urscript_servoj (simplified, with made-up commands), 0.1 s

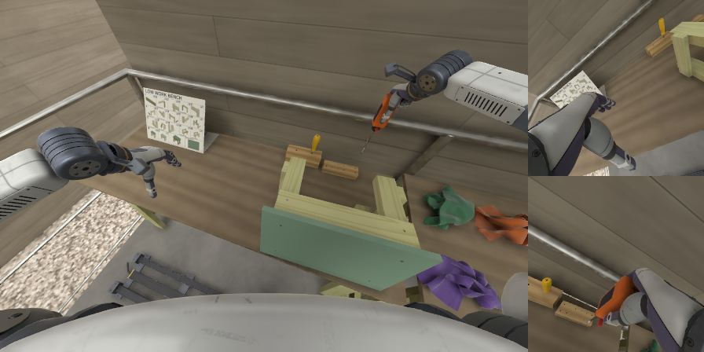R joints 104 58 -107 79 70 -54 54, 691 -430 401, 11 8 -99, 92 -39 7, 37, tips 12 17 128, 21 69 128, 0 70 132, -10 43 56, -22 41 51. L joints 29 79 -28 133 63 -67 37, 444 291 348, 0 0 -100, -97 26 0, 96, tips 15 13 123, 21 -106 124, 4 -106 126, -12 -107 121, -28 -105 102. Torso joints 819. Base. Head 0 52. Camera 125 0 764, 62 0 -79, 0 -100 0
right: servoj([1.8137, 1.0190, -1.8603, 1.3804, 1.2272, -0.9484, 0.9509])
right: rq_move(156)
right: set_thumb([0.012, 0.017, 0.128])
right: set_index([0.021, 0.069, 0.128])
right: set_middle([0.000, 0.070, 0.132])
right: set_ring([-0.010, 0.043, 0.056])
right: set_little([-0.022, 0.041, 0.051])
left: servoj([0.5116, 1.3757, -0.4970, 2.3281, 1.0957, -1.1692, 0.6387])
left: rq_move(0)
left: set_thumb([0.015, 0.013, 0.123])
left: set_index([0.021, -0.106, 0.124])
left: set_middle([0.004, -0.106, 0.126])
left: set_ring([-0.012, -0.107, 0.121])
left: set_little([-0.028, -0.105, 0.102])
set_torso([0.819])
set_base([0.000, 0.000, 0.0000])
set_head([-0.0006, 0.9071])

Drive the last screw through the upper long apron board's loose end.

right: servoj([1.9053, 1.1121, -1.8178, 1.4873, 1.3235, -1.0395, 0.8035])
right: rq_move(196)
right: set_thumb([0.014, 0.036, 0.126])
right: set_index([0.021, 0.062, 0.127])
right: set_middle([0.002, 0.058, 0.128])
right: set_ring([-0.011, 0.043, 0.056])
left: servoj([0.5078, 1.3791, -0.4976, 2.3306, 1.0925, -1.1652, 0.6411])
set_torso([0.820])
set_base([0.000, 0.000, -0.0001])
set_head([-0.0029, 0.9071])
